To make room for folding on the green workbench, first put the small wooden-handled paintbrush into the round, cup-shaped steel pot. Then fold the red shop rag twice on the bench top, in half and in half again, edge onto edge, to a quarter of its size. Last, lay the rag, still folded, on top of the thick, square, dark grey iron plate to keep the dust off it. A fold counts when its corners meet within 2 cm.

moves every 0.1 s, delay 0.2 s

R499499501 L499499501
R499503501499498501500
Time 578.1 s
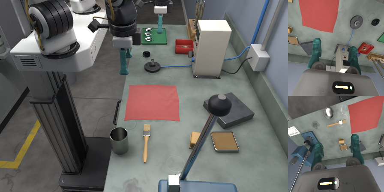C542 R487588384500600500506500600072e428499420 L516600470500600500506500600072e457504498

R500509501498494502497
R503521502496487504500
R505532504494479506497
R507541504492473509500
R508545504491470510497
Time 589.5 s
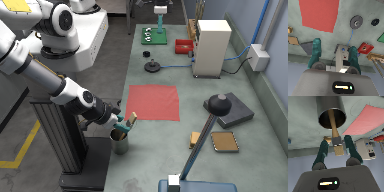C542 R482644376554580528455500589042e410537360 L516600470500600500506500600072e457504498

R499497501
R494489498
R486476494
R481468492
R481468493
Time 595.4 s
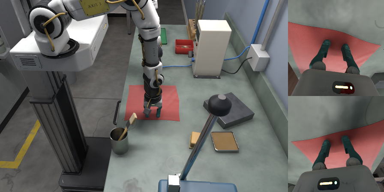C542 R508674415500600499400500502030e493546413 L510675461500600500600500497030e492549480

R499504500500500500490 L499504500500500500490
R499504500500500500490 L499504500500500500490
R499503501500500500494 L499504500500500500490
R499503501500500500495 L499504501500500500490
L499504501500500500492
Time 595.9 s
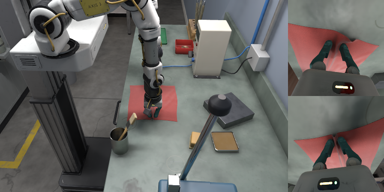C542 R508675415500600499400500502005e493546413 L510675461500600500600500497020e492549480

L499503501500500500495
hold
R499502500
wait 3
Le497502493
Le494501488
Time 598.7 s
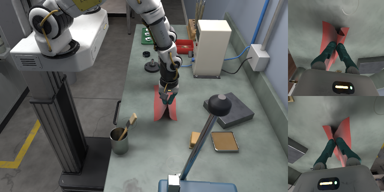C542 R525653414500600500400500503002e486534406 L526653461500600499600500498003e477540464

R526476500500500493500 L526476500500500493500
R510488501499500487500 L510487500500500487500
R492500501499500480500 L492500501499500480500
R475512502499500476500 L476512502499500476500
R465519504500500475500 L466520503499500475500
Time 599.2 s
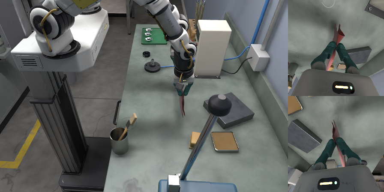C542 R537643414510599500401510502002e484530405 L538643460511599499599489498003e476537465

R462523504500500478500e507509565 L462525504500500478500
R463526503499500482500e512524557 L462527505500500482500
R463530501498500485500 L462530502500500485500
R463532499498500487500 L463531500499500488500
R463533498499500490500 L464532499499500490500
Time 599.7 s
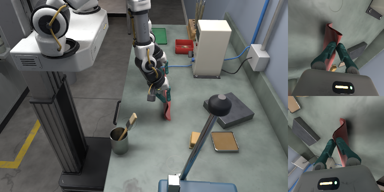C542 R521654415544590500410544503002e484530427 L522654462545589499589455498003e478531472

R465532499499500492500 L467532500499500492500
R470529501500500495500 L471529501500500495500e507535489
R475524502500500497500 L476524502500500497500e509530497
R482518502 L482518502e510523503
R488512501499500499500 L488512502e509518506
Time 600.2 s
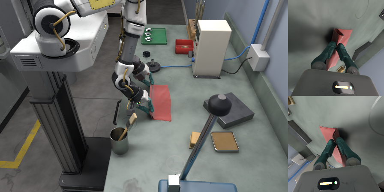C542 R505669415556583499417556502002e491551438 L507669461557582499582443498002e484547467

R493506501 L494506501e506509505
L497502500
hold
hold
hold
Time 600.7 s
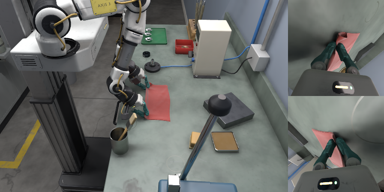C542 R501673415557582499418557502002e492559439 L503673462557582499582443498002e487554469

R499499500500500500516 L499499501500500500516
hold
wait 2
R497502501
hold
R497502501500500501514 L497502501500500500514
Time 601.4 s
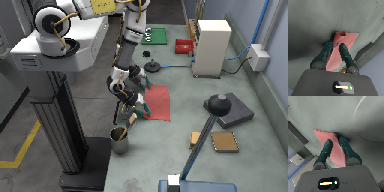C542 R502673415557582499418557502016e492558439 L503673462558582499582442498016e487553469

R497501501 L496502501
R493503501 L493503501
R492502501 L491502501
R491500501 L490499501500501502500
R490492501501500503500 L490492501500501504500
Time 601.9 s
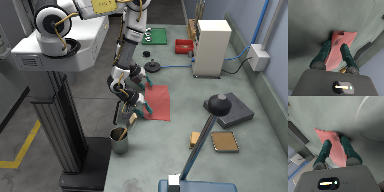C542 R503672415558582499419558502024e492557439 L504672462559581498581441499024e487553469

R491484501501500507500 L492483501501500507500
R496478501501501514500 L497478500501500514500
R500479502501500521500 L500479500501500521500
R502484501500500521500 L502485501501500521500
R502489499500500516500 L502489500500500517500
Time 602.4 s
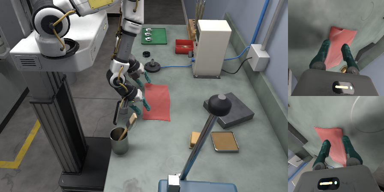C542 R499666415548588499412548503030e490549438 L501666462548588499588452497030e486545471

R500495499500500509500
L499497500500500504500
hold
R499499501
hold
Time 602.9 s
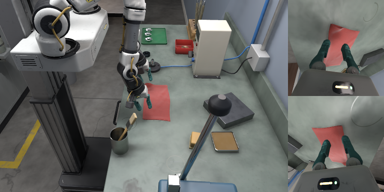C542 R500663415530595500405530503030e487537433 L502662462530595499595470497030e484536475

R501499503500503501500 L500498504
R502499505501507501500 L502495510500500501500
R505498511502515502500 L507489521500500504500
R508497517504523503500 L511483533500500506500
R511496521505530505500 L515479543500500508500
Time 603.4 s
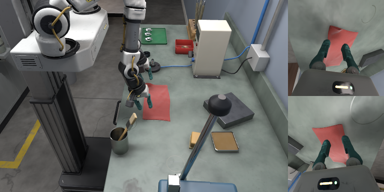C542 R501662416529596499405529508030e487536433 L502661464529596499596471497030e484535476

R511496523505534505500 L515480548500500509500
R510497523505536505500 L516483548501500509500
R509499521506536505500 L515487547501500509500
R509500519506536506500 L515490544501500508500
R509501518506536506500 L514492542501500508500
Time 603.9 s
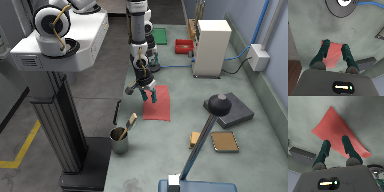C542 R506661426519598493421520558030e485533435 L510652485516599499599484497030e483525488

R508502518506537506500 L513493539501500507500e504502509
R508502517506536505500 L511493534500500506500e504503506
R507503515506535505500 L509494526500499505500e504503505
R506504513505533505500 L506495519500500504500e503502504
R504504510504527504500 L504496513501500502500e502502502
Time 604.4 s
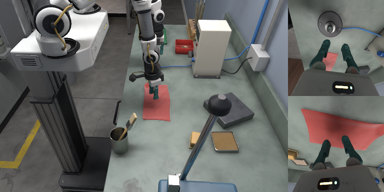C542 R510662435506600495468506595030e485535439 L516649503504600499600496497030e484524495

R502503507503519502500 L502496509501500501500
R500501504502510501500 L501497505
hold
R500499500501501500500
hold
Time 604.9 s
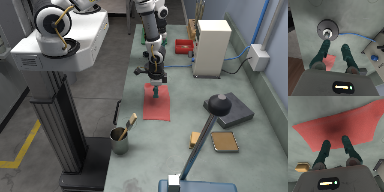C542 R512664439500600499502501600030e485538441 L518647509501600500600499497030e485525497

hold
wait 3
R498500499 L498499499
hold
hold
hold
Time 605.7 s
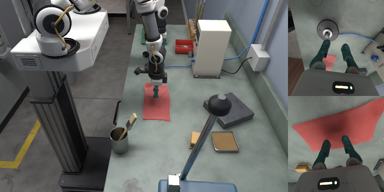C542 R512664439500600500503500600030e486538440 L518647509501600500600500497030e485525497

R499503500
R499509500
R499517499
R499521499
R499520499
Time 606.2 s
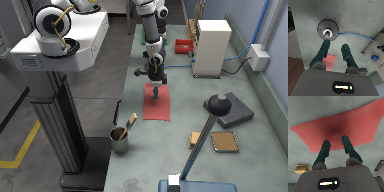C542 R512667439500600500503500600030e486540440 L518647509501600500600499497030e485525497

R499514500
R498507500
hold
hold
R499499499
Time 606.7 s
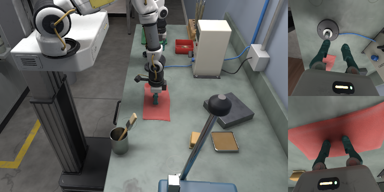C542 R512674439500600500503500600030e489547440 L518647509501600500600499497030e485525497

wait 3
R499500500
R499502500
hold
R499502499500500500490
R499504500500500500490
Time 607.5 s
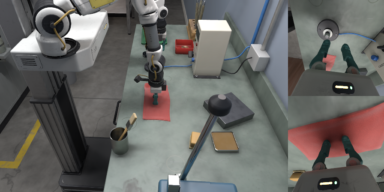C542 R512674439500600500503500600030e490547439 L518647509501600500600499497030e485525497

R499504500500500500490
R499504500500500500490
R499503499500500500490
R499503499500500500493
R499503499500500500495
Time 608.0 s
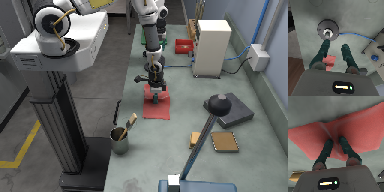C542 R512675439500600500503500600014e490548440 L518647509501600500600499497030e485525497

hold
hold
hold
R498496502
R498488505
R499475510
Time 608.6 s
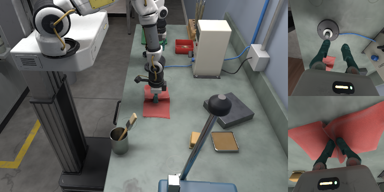C542 R512675439500600500503500600004e490548439 L518647509501600500600499497030e485525497

R499464515
R499458521
R499456524
R500457528
R500459530
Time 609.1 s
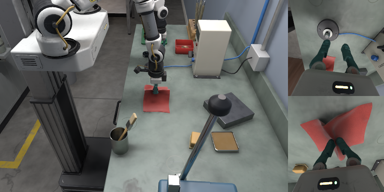C542 R512663444500600500503500600003e484537444 L518647508500600500600500497030e485525497

R500464528502499500500
R500471521506499500500
R499484506514500500500
R499498490520500500500
R499512473524500500500
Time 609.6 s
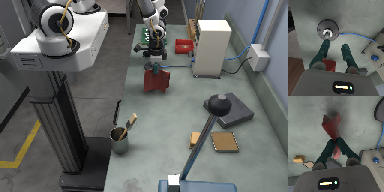C542 R512644457500600503502497600003e472525449 L518647509500600500600500497030e485525496

R499519464526500499500
R499524461524500499500
R498526462520500499500e513538417
R497530463515500499500e507541437
R497532464512500499500
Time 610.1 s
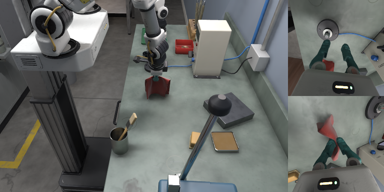C542 R512650446500593538502462593003e485530413 L518647508500600500600500497030e485525497

R498534465510501499500 L499500501
R498532467507501499500
R498528472505500500500
R498522477
R498515485
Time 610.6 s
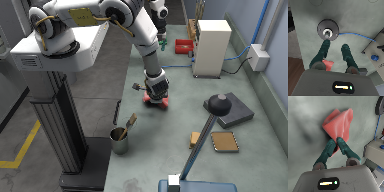C542 R512666429501583556502444583003e486549388 L518648508501600500600499497030e485525497

R499509491
hold
R499500499
hold
hold
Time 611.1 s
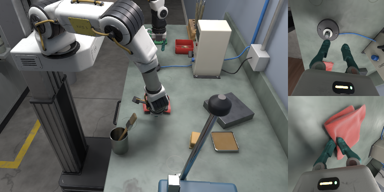C542 R512673422501582557502443582003e486556385 L518647508501600500600499497030e485525497

hold
hold
hold
R500499502
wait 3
R499499500500500499517
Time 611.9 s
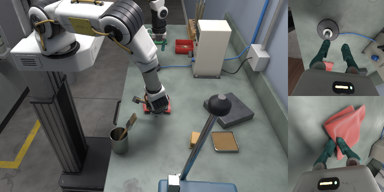C542 R512673422501582557502443582003e486556385 L518648508501600500600499497030e485525497

hold
hold
hold
hold
hold
R499501499500500500511
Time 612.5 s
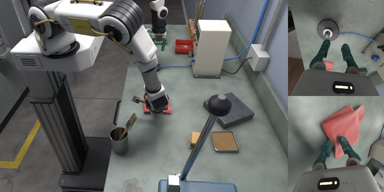C542 R512672422501582557501443582018e486556384 L518647508501600500600499497030e485525497

R499500498
R499502495
R499500493
R498498492499501500505
R499490491496501499500
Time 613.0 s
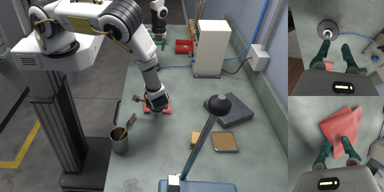C542 R512672423501582558501442582026e486556384 L518648509501600500600499497030e485525497

R498482494492501498504
R499479498484502495500
R499485502475503493500
R500490504469503491500
R501492504468503490504
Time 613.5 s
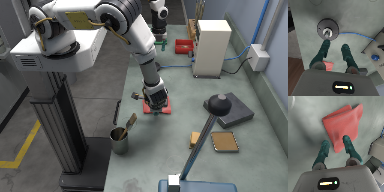C542 R512667420505587549501451587034e484547385 L518647508500600501600500497030e485525496

R501493502472503491500
R500495501478503493500
R500497501486502496500
hold
R499499500
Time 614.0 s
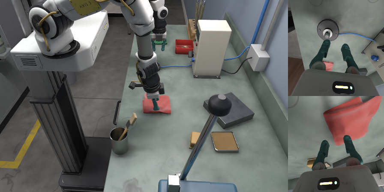C542 R512663421520598506502494600038e487537401 L518648508500600500600500497030e485525497

R499499499499500500500
hold
hold
R499506500
R500512499
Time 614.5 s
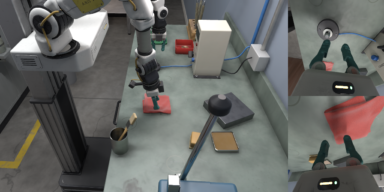C542 R512663421521598499503500600038e487536406 L518648508501600500600499497030e485525497

R501521498500501500500
R501524497
R500521498e506522491
R500514499500500500500e504516494
R499506500
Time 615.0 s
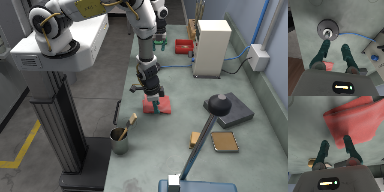C542 R513670420521598499504500600038e490543404 L518648508501600500600499497030e485525497

R499502500
hold
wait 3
R499500499
hold
hold
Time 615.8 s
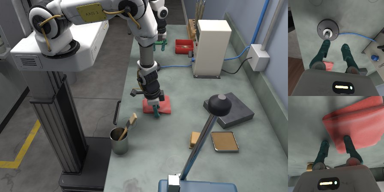C542 R513674420521598499504500600038e491547402 L518648508501600500600499497030e485525497

hold
hold
R499501500
hold
R499501500
R500502500500500500462
hold
R500503500
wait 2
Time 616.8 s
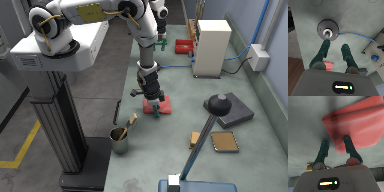C542 R513674420521598500504499600038e491548402 L518647508501600500600499497030e485525497

hold
R499501499
hold
hold
R499496502
R498490504
